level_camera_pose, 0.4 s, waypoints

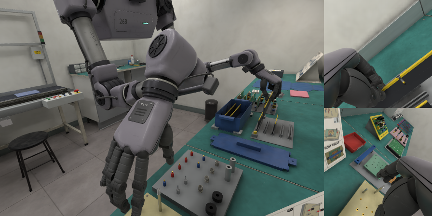R -28 214 215, 0 100 0, -53 0 -85, 96, tips 15 -12 123, 26 105 124, 5 106 125, -16 106 122, -40 102 103. L 499 266 738, 6 100 -4, -75 7 66, 0, tips 14 -41 124, 21 -53 126, 5 -52 125, -12 -43 56, -28 -40 51. Base. Camera 427, -2 36 93, 100 6 0
R493553304500600500447500415096t500500500i500500500m500500500r500500500l500500500 L625567434506600496425507566000t500500500i500500500m500500500r500500500l500500500 B500500500

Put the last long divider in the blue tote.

L601568452507599492425510566000t505466481i498520490m500517491r500501501
